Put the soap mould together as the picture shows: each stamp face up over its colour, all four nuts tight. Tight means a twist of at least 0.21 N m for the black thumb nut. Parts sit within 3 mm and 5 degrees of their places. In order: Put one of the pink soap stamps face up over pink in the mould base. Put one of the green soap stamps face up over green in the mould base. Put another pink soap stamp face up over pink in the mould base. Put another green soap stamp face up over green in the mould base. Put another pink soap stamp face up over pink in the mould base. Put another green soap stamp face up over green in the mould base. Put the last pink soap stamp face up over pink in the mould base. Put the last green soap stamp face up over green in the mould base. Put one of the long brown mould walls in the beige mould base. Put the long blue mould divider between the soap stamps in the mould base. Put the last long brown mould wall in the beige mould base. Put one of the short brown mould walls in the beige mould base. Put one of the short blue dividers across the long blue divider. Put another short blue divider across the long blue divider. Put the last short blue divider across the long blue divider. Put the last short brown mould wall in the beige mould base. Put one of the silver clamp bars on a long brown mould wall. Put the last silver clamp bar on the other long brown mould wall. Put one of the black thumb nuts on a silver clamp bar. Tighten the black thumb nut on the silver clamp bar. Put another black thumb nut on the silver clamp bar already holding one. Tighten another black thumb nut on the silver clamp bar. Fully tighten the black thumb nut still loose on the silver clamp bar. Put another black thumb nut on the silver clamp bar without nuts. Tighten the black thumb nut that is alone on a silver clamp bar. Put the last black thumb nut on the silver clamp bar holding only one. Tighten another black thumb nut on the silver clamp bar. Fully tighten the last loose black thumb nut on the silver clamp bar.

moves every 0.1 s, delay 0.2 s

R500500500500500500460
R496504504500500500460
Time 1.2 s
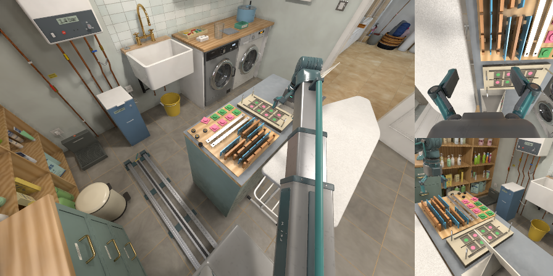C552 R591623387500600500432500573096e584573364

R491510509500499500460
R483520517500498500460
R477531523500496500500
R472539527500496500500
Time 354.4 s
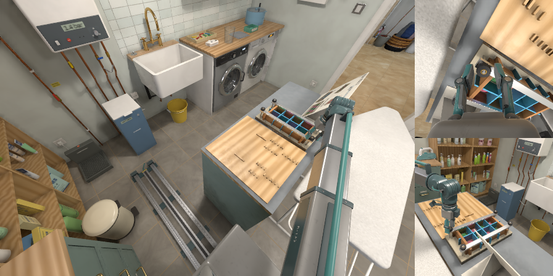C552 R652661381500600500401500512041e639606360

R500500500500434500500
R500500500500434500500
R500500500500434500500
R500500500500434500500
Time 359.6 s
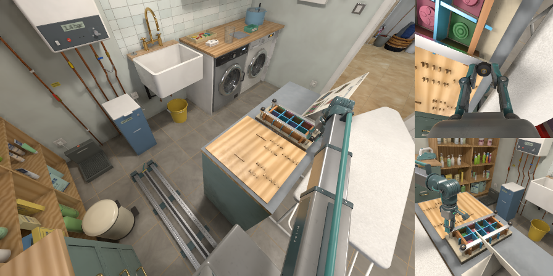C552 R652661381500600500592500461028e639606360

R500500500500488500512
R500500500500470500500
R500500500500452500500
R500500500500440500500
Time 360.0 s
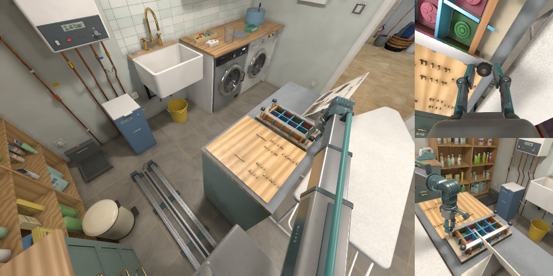C552 R652661381500600500595500469042e639606360

R500500500500435500500
R500500500500435500500
R500500500500434500500
R500500500500434500500
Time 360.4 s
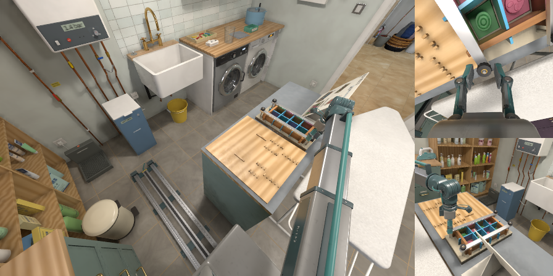C552 R652661381500600500593500536041e639606360

R500500500500434500500
R500500500500434500500
R500500500500434500500
R500500500500434500500
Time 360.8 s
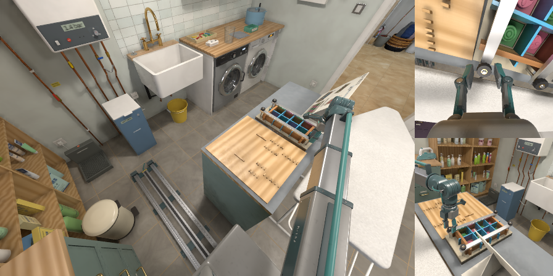C552 R652661381500600500549500587041e639606360

R500500500500435500500
R500500500500435500500
R500500500500435500500
R500500500500434500500
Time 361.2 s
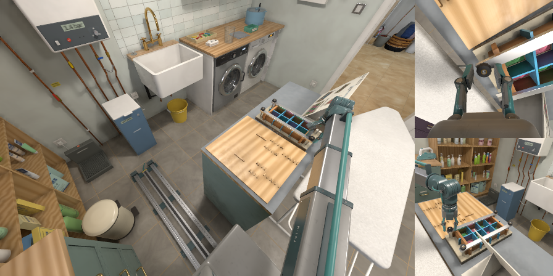C552 R652661381500600500464500593041e639606360

R500500500500434500500
R500500500500434500500
R500500500500434500500
R500500500500434500500
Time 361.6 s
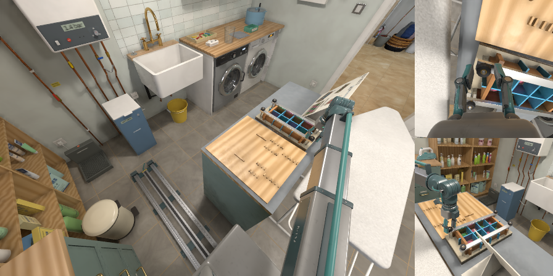C552 R652661381500600500413500550041e639606360

R500500500500434500500
R500500500500435500500
R500500500500435500500
R500500500500435500500
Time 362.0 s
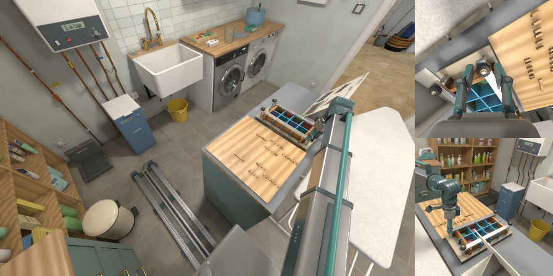C552 R652661381500600500407500464041e639606360

R500500500500434500500
R500500500500434500500
R500500500500434500500
R500500500500434500500
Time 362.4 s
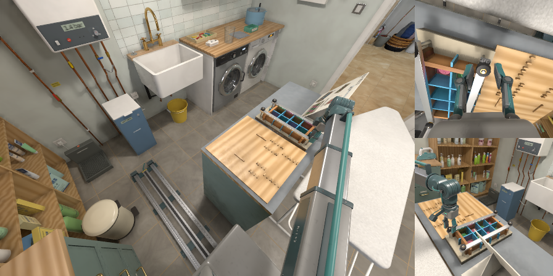C552 R652661381500600500459500409041e639606360

R500500500500434500500
R500500500500434500500
R500500500500438500500
R500500500500456500500
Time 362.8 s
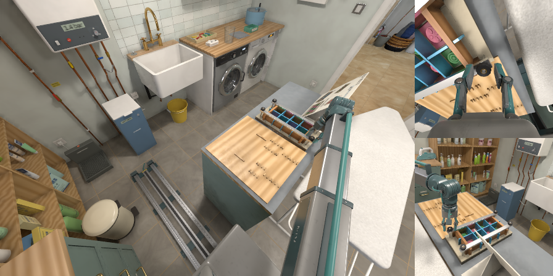C552 R652661381500600500526500403041e639606360

hold
hold
hold
hold
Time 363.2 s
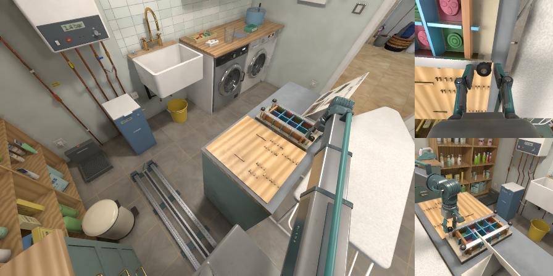C552 R652661381500600500575500433041e639606360

R500500500500505500460
R500500500500512500500
R500500500500530500500
R500501500500548500500
R500501500500560500500
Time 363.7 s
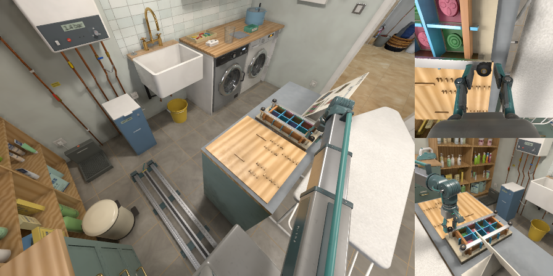C552 R652661381500600500571500430038e639606360

R500501500500565500500
R500501500500565500500
R500501500500566500500
R500501500500566500500
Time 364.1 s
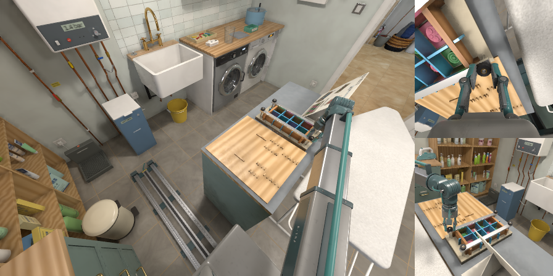C552 R652661381500600500517500401028e639606360

R500501500500566500500
R500501499500566500500
R500501499500566500500
R500501499500566500500
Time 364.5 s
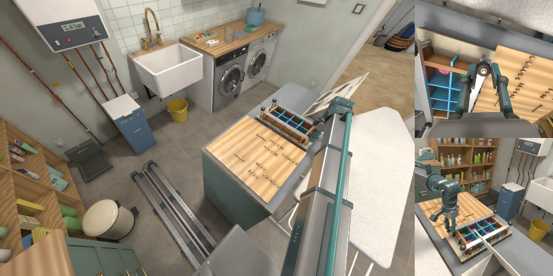C552 R652661381500600500442500418028e639606360

R500501499500566500500
R500501499500566500500
R500501499499565500500
R500501499499565500500
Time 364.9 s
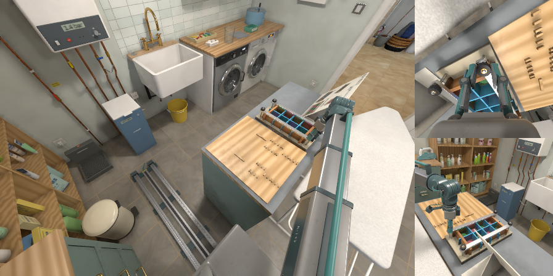C552 R652661381500600500402500483028e639606360

R499501499499566500500
R499501499499566500500
R499501499499566500500
R499501499499566500500
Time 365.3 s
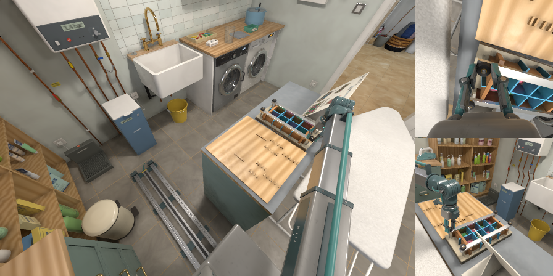C552 R653661381500600500418500557028e639606360

R499501499499566500500
R499501499499566500500
R499501499499565501500
R499501500499565501500
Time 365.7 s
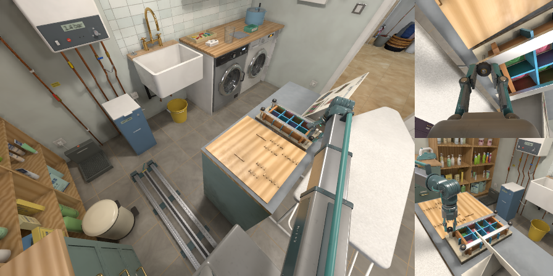C552 R653661381500600500482500598028e639606360

R499501500499566501500
R499501500499566501500
R499501500499566501500
R499501500500566501500
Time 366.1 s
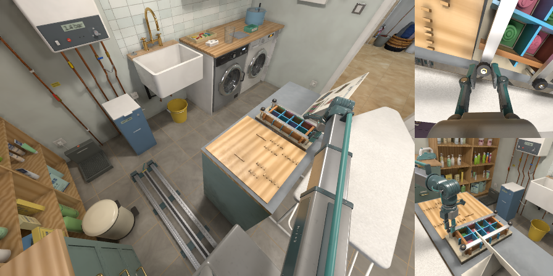C552 R653661381500600500548500588028e639606360

R499501500500566501500
R499501500500566501500
R499501501500562501500
R500501501500544501500
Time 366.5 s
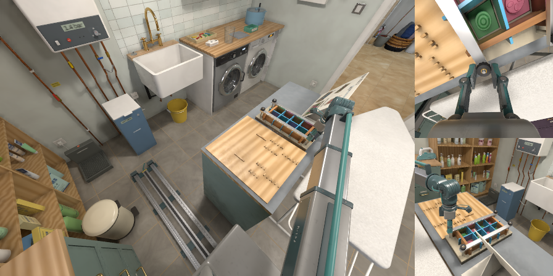C552 R652661381500600500598500519028e639606359

R500501501500523501500
hold
hold
hold
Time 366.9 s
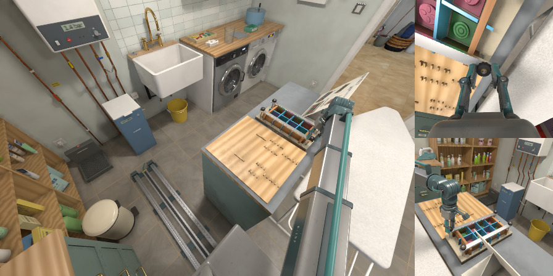C552 R652661381500600500593500462028e639606360

R500500500500495500515
R500500500500487500513
R500500500500468501500
R500500500500450501500
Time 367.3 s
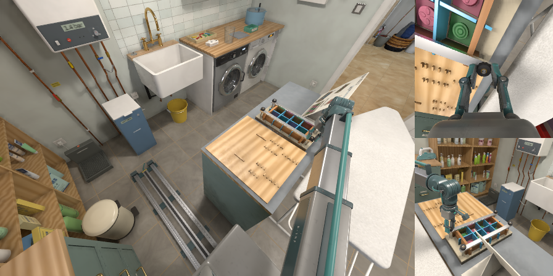C552 R652661381500600500592500462029e639606360

R500500500500436501500
R500500500501432500500
R500500500501430500500
R500500500501430500500
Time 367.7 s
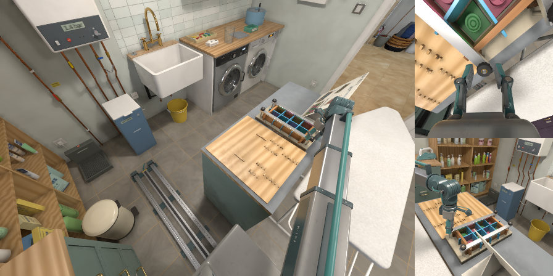C552 R652661381500600500599500510041e639606360

R500500500500430500500
R500500500500430500500
R500500500500430500500
R500500500500430500500
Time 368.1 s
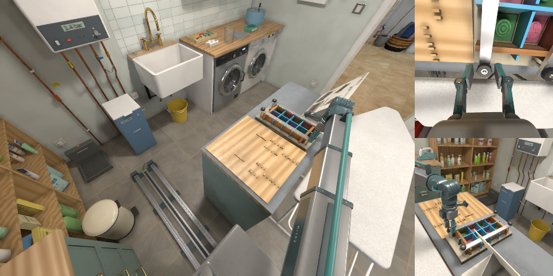C552 R652661381500600500559500580041e639606360

R500500500500431500500
R500500500500431500500
R500500500500431500500
R500500500500430500500
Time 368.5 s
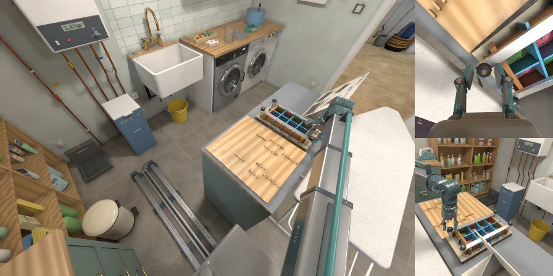C552 R652661381500600500481500598041e639606360

R500500500500430500500
R500500500500430500500
R500500500500430500500
R500500500500430500500
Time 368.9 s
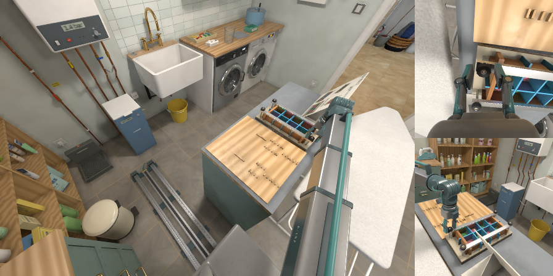C552 R652661381500600500415500552041e639606360

R500500500500430500500
R500500500500434500500
R500500500500454500500
R500500500500476500500
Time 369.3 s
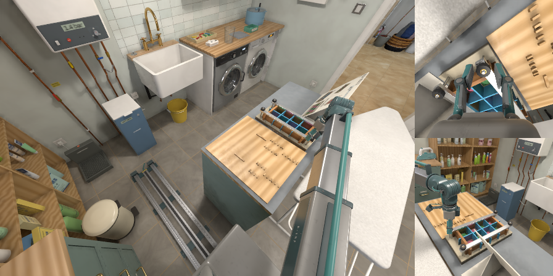C552 R652661381500600500402500482041e639606360

hold
hold
hold
R500500500500505500460
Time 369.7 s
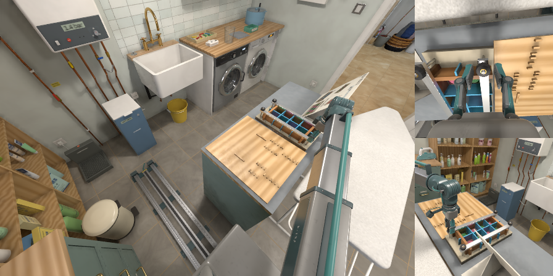C552 R652661381500600500423500436041e639606360

R500500500500512500500
R500500500500530500500
R500500500500547500500
R500501499500560500500
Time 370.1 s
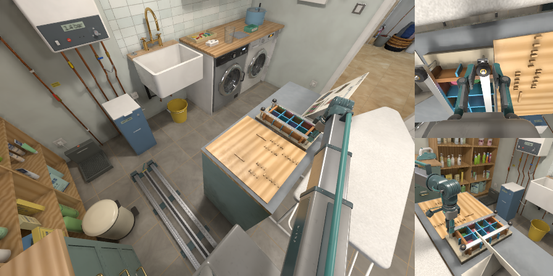C552 R652661381500600500418500442030e639606360

R500501500500564500500
R500501500500565500500
R500501500500565500500
R500500500500565500500
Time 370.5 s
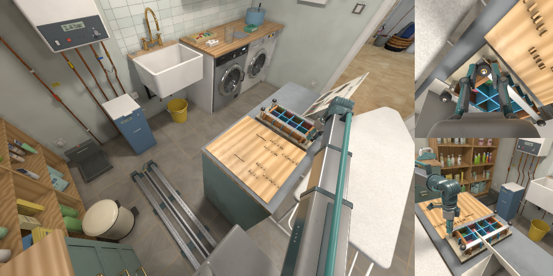C552 R652661381500600500400500507028e639606360

R500500500500566500500
R500500500500566500500
R500500500500565500500
R500500500500565500500
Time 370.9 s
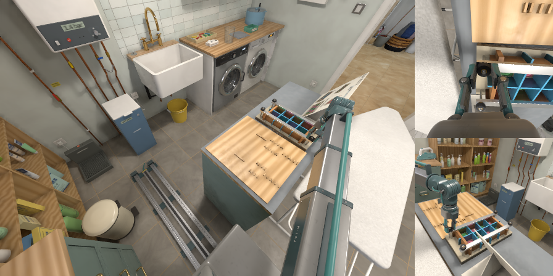C552 R652661381500600500434500575028e639606360

R499500500500565500500
R499500500500566500500
R499500500500566500500
R500500500500567500500
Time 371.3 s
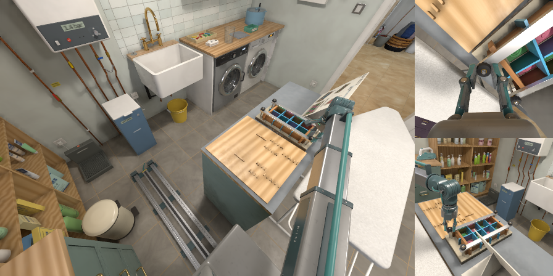C552 R652661381500600500504500600028e639606360

R500500500500567500500
R501500499500567500500
R500500499500563500500
R500500499500546500500
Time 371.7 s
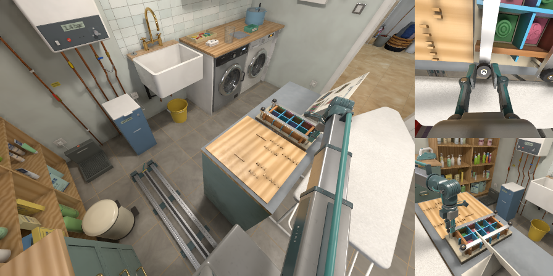C552 R652661381500600500572500569029e639606360

R500500500500525500500
hold
hold
hold
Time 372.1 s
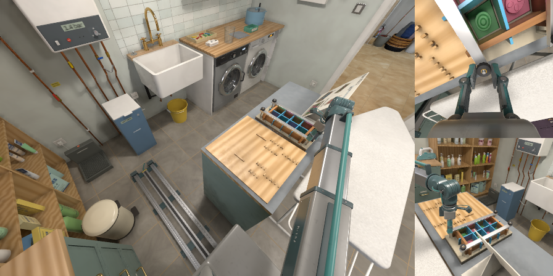C552 R652661381500600500596500527028e639606360

R500500500500502500515
R500500500500501500514
hold
hold
hold
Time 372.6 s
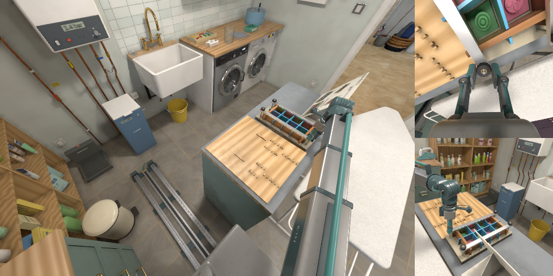C552 R652661381500600500596500527030e639606360

hold
R500498500
R500489500
R498478502500497500500
R491471510500482500500
